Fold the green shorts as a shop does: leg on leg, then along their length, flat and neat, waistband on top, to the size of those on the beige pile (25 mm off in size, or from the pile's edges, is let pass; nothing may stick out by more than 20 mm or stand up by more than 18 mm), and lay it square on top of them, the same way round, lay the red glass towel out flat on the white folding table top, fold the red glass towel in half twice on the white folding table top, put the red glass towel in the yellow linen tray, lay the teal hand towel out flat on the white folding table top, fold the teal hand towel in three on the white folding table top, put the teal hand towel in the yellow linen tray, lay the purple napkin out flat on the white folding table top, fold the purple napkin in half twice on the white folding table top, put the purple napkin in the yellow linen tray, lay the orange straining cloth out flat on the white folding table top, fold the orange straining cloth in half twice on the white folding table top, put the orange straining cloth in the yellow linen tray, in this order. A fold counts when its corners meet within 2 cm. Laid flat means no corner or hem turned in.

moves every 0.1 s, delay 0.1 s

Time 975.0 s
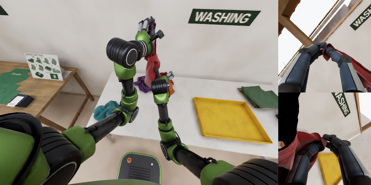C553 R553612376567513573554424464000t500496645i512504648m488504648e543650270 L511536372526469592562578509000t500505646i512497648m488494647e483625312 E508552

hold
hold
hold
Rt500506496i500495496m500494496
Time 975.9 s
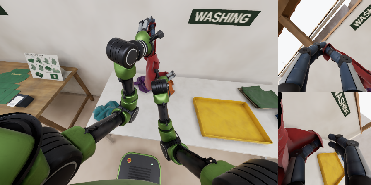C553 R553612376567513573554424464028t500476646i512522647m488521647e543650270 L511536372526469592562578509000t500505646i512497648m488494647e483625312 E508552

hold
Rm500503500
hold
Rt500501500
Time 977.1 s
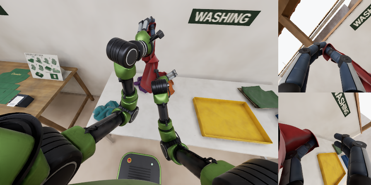C553 R553612376567513573554424464050t500466646i512533647m488533647e543651270 L511536372526469592562578509000t500505646i512497648m488494647e483625312 E508552

R504503496501498502500
R508506494502496505500
R514511490503494508500
R517514486504492510500
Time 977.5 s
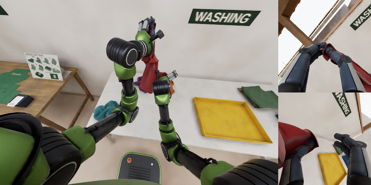C553 R554613376566514574556425464050t500466646i512533647m488533647e545651268 L511536372526469592562578509000t500505646i512497648m488494647e483625312 E508552

R519518483504490512500 L500499498
R519518482505489513500
R517518481505488514500
R515519481505488514500i500499500m500499500
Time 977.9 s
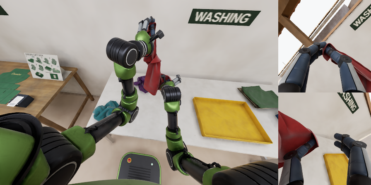C553 R560619371555519581569436468050t500466646i512533647m488533647e551655257 L511536372526469592562578509000t500505646i512497648m488494647e483625312 E508552

R513518480505487514500
R511518480506487513500
R510517479506486513500
R509518478506486513500t500501500i500499500
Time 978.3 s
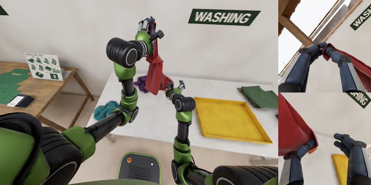C552 R564625365538522590584450477049t500466646i512532647m488532647e555658243 L511536372526469592562578509000t500505646i512497648m488494647e483625312 E508552

R509517478506486513500m500499500
R508518478505486513500
R506516479505486512500t500504499i500496499m500496499
R505515480506486512500t500501500i500499500m500499500
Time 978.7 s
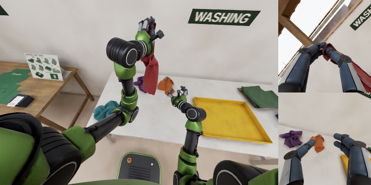C552 R567632358519520596593465489048t500467646i512532647m488532647e554658230 L511536372526469592562578509000t500505646i512497648m488494647e482625312 E508552

R503514482506486513500t500504499i500496499m500497499
R501513484505486513500t500500501i500500501m500500501
R498511486505485512500t500501500i500500501
R496509487505484510500i500500501m500500501
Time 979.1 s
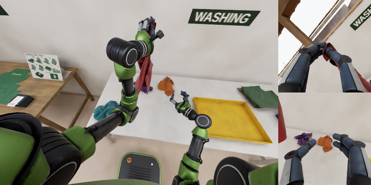C552 R568637352499515599598481504043t500470645i512529646m488530646e550658225 L511536372526469592562578509000t500505646i512497648m488494647e482625312 E508552

R493509489505484509500i500499500m500499500
R490508490505484509500i500498499
R488507492505483509500t500501500m500498499
R486506493504483509500
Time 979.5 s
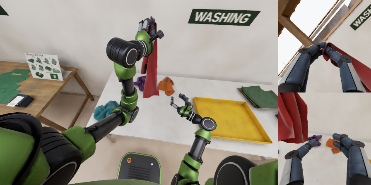C552 R566641348479508597597492522042t500470645i512529647m488530647e550658227 L511536372526469592562578509000t500505646i512497648m488494647e482625312 E508552

R486505495503486507500m500499500
R488503496503489506500
R492501497
hold
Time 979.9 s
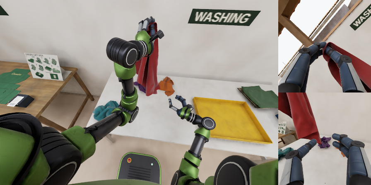C552 R561643346462501592592499538040t500470645i512528646m488528647e552658230 L511536372526469592562578509000t500505646i512497648m488494647e482625312 E508552

hold
hold
hold
hold
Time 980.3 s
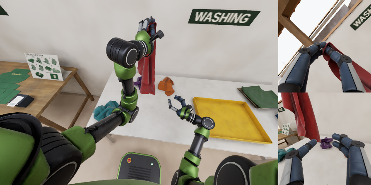C552 R560643346459499591591500541040t500470645i512528646m488528647e552658230 L511536372526469592562578509000t500505646i512497648m488494647e482625312 E508552

hold
R498500500
hold
hold
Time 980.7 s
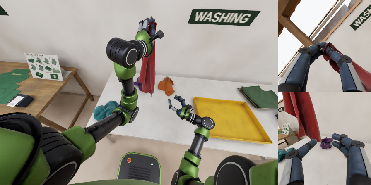C552 R560643346460499591591500540040t500470645i512528646m488528647e552658230 L511536372526469592562578509000t500505646i512497648m488494647e482625312 E508552

R499499499
hold
hold
hold
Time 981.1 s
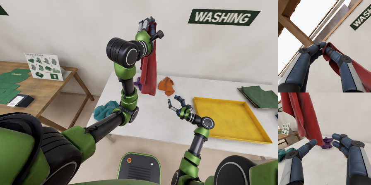C552 R560643346460500591591500540040t500470645i512528646m488528647e552658230 L511536372526469592562578509000t500505646i512497648m488494647e482625312 E508552

hold
hold
hold
hold
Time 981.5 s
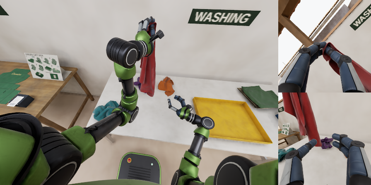C552 R560643346460500591591500540040t500470645i512528646m488528647e552658230 L511536372526469592562578509000t500505646i512497648m488494647e482625312 E508552

hold
hold
hold
hold
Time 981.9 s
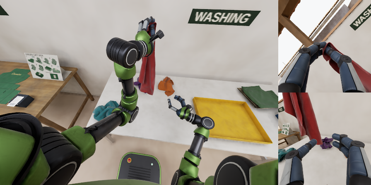C552 R560643346460500591591500540040t500470645i512528646m488528647e552658230 L511536372526469592562578509000t500505646i512497648m488494647e482625312 E508552

hold
hold
hold
hold
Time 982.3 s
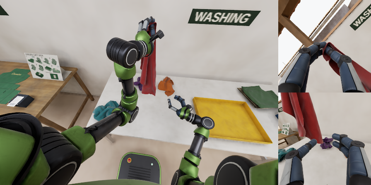C552 R560643346460500591591500540040t500470645i512528646m488528647e552658230 L511536372526469592562578509000t500505646i512497648m488494647e482625312 E508552

hold
hold
hold
hold
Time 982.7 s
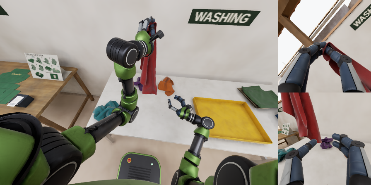C552 R560643346460500591591500540040t500470645i512528646m488528647e552658230 L511536372526469592562578509000t500505646i512497648m488494647e482625312 E508552

hold
hold
hold
hold
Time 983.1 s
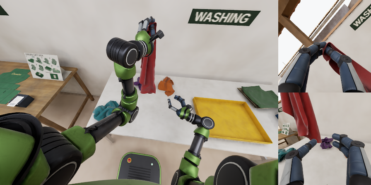C552 R560643346460500591591500540040t500470645i512528646m488528647e552658230 L511536372526469592562578509000t500505646i512497648m488494647e482625312 E508552

hold
hold
hold
hold
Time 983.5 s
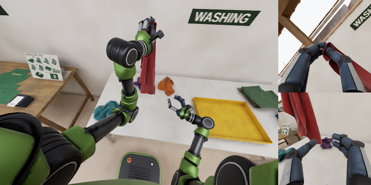C552 R560643346460500591591500540040t500470645i512528646m488528647e552658230 L511536372526469592562578509000t500505646i512497648m488494647e482625312 E508552

hold
hold
hold
hold
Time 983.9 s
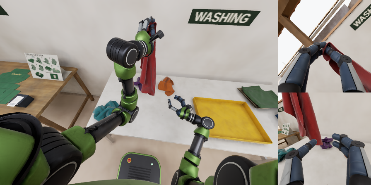C552 R560643346460500591591500540040t500470645i512528646m488528647e552658230 L511536372526469592562578509000t500505646i512497648m488494647e482625312 E508552

hold
hold
hold
hold
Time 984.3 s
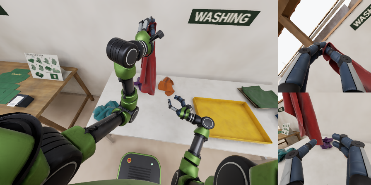C552 R560643346460500591591500540040t500470645i512528646m488528647e552658230 L511536372526469592562578509000t500505646i512497648m488494647e482625312 E508552

hold
hold
hold
hold
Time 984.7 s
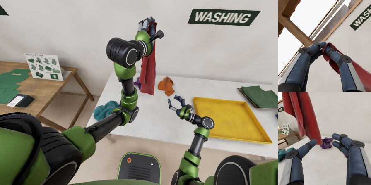C552 R560643346460500591591500540040t500470645i512528646m488528647e552658230 L511536372526469592562578509000t500505646i512497648m488494647e482625312 E508552

hold
hold
hold
hold
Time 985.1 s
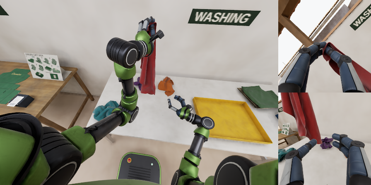C552 R560643346460500591591500540040t500470645i512528646m488528647e552658230 L511536372526469592562578509000t500505646i512497648m488494647e482625312 E508552

hold
hold
hold
hold
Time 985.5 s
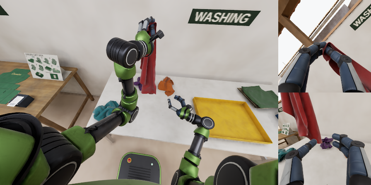C552 R560643346460500591591500540040t500470645i512528646m488528647e552658230 L511536372526469592562578509000t500505646i512497648m488494647e482625312 E508552

hold
hold
hold
hold
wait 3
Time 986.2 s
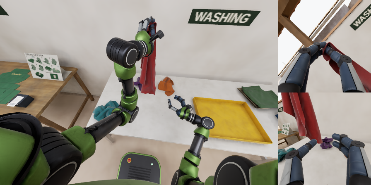C552 R560643346460500591591500540040t500470645i512528646m488528647e552658230 L511536372526469592562578509000t500505646i512497648m488494647e482625312 E508552

hold
hold
hold
hold
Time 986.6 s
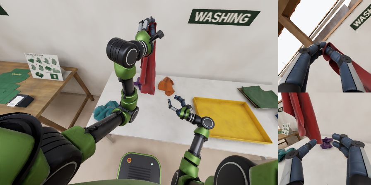C552 R560643346460500591591500540040t500470645i512528646m488528647e552658230 L511536372526469592562578509000t500505646i512497648m488494647e482625312 E508552

hold
hold
hold
hold
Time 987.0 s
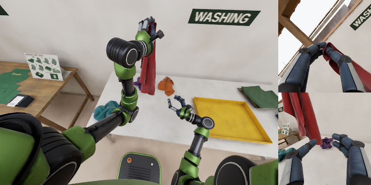C552 R560643346460500591591500540040t500470645i512528646m488528647e552658230 L511536372526469592562578509000t500505646i512497648m488494647e482625312 E508552

R496498498499498500500
R492498498499497500500
R486496498498495501500
R481496498498494501500
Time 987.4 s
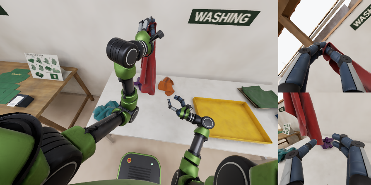C552 R559643346458500591591501542040t500470645i512528646m488528647e552658231 L511536372526469592562578509000t500505646i512497648m488494647e482625312 E508552

R479495498497493501500
R478496499497492501500
R478496500497492501500
R478497502497492501500
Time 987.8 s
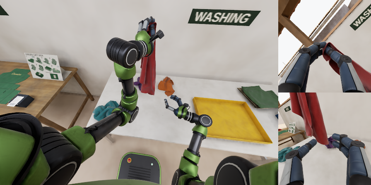C552 R552641345451502587587503549040t500470645i512528646m488528647e553658231 L511536372526469592562578509000t500505646i512497648m488494647e482625312 E508552

R478497502497492501500
R478498503497492501500m500499500
R478499504497492502500t500504499i500497499m500496499
R479499507496493502500t500500501i500501500m500499500
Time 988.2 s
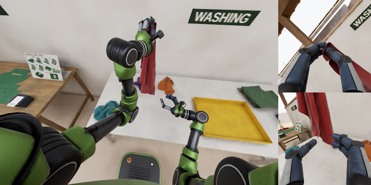C552 R544641346443505582582506557040t500470645i512528646m488528647e555658234 L511536372526469592562578509000t500505646i512497648m488494647e482625312 E508552

R480499510496494502500t500501500i500500501
R482500512496494501500m500501500
R483500514496495501500
R483500514497495501500i500499500m500499500
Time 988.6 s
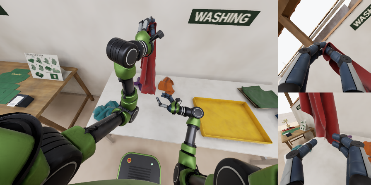C552 R537641350436507577577511563038t500472645i512528647m488527647e556658239 L511536372526469592562578509000t500505646i512497648m488494647e482625312 E508552

R483499514498497501500t500504499i500497499m500497499
R483500514t500501500i500498499m500498500
R484499515t500503499i500496499m500498499
R485499515t500499500i500500501m500501500
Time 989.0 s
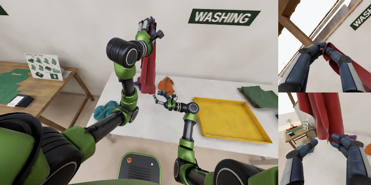C553 R531641355433509574574514566034t500474645i512526646m488525646e558658244 L511536372526469592562578509000t500505646i512497648m488494647e482625312 E508552

R488499514t500500501i500500501m500500501
R491500511t500499501i500501500m500501501
R494500506
hold
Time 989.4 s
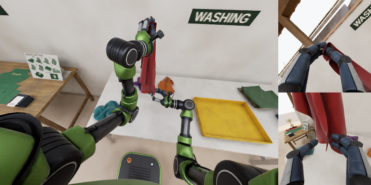C552 R527641360433509574574514566035t500474645i512525647m488525647e558657248 L511536372526469592562578509000t500505646i512497648m488494647e483625312 E508552

hold
hold
hold
Rt500504500i500496500m500495500
Rt500505500
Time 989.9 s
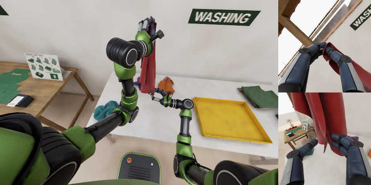C552 R526641361433509574574514566035t500473645i512525646m488526647e558657249 L511536372526469592562578509000t500505646i512497648m488494647e483625312 E508552

Rt500505500i500496500m500495500
Rt500505500i500496500m500495500
Rt500505500i500496500m500495500
Rt500505500i500496500m500495500
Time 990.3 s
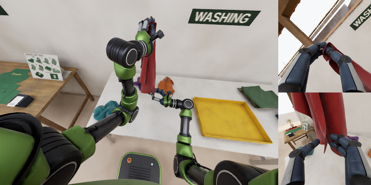C553 R526641361433509574574514566024t500479645i512521646m488520647e558657249 L511536372526469592562578509000t500505646i512497648m488494647e483625312 E508552

Rt500505500i500496500m500495500
Rt500505500i500496500m500495500
Rt500505500i500496500m500495500
Rt500505500i500496500m500494500
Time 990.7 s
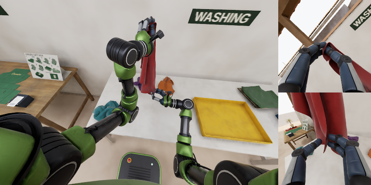C552 R526641361433509574574514566013t500485645i512516646m488514647e558657249 L511536372526469592562578509000t500505646i512497648m488494647e483625312 E508552

Rt500505500i500496500m500494500
Rt500505500i500496500m500494500
Rt500505500i500496500m500494500
Rt500505500i500496500m500494500
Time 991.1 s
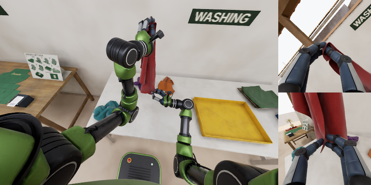C552 R526641361433509574574514566002t500491646i512512646m488508647e558657249 L511536372526469592562578509000t500505646i512497648m488494647e483625312 E508552

Rt500505500i500496500m500494499
Rt500506499i500495500m500493499
Rt500502499i500494500
Ri500493499m500496498
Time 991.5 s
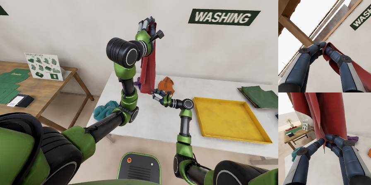C552 R526641361433509574574514566000t500492647i512510648m488506649e558657249 L511536372526469592562578509000t500505646i512497648m488494647e483625312 E508552

Ri500492499
Ri500492499
Rt500506498i500496498m500494498
Rt500511495i500493496m500490496
Rt500516492i500490494m500487494
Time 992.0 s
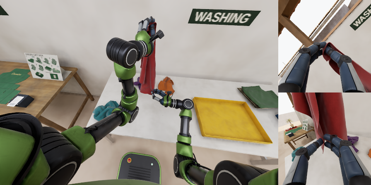C552 R526641361433509574574514566000t500490647i512506648m488506648e558657249 L511536372526469592562578509000t500505646i512497648m488494647e483625312 E508552

Rt500517492i500488494m500486494
Rt500517492
Rm500486494
hold
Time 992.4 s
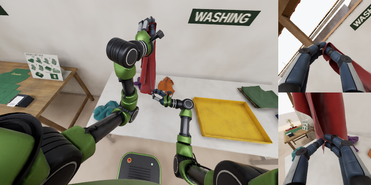C552 R526641361433509574574514566000t500491647i512507648m488505648e558657249 L511536372526469592562578509000t500505646i512497648m488494647e483625312 E508552

hold
hold
hold
hold
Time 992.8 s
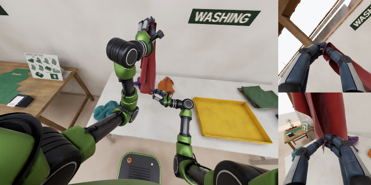C552 R526641361433509574574514566000t500491647i512507648m488505648e558657249 L511536372526469592562578509000t500505646i512497648m488494647e483625312 E508552

hold
hold
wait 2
R503499499501501499500 L498502499
R508499498503501497500 L496504499500500501500
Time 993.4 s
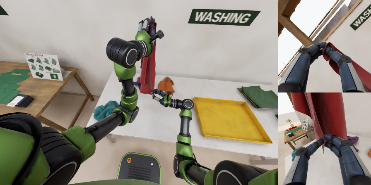C552 R526641361433509574574514566000t500491647i512507648m488505648e558657249 L511536372526469592562578509000t500505646i512497648m488494647e483625312 E508552

R514499498504502495500 L494508500500500502500
R518498497506503493500 L493511500499499504500
R520497497507504492500 L492513500499499504500
R521497498507504491500 L492513500499499504500
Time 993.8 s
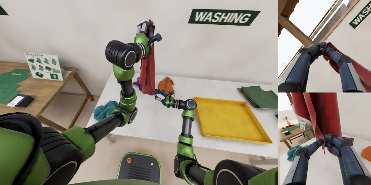C553 R532641360436509576577506564000t500491647i512507648m488505648e559657248 L510539372526471592559580509000t500505646i512497648m488494647e481627311 E508552

R521496498507504491500 L491513500500499504500
R521496499507504491500 L491514501500499504500
R520496499507505491500 L490514501499498504500
R520496499507505491500 L490515501499498505500
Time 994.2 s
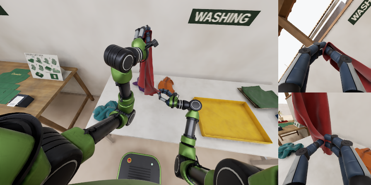C552 R539640360441509580580492560000t500491647i512507648m488505648e559657248 L507544373527472592555583509000t500504646i512497648m488494647e478630310 E508552

R520496498507505490500 L490515501499498505500
R520495499506504490500 L491515501499499505500
R519494499505504489500 L491516501499499505500
R519493500505505489500 L490516501499498505500
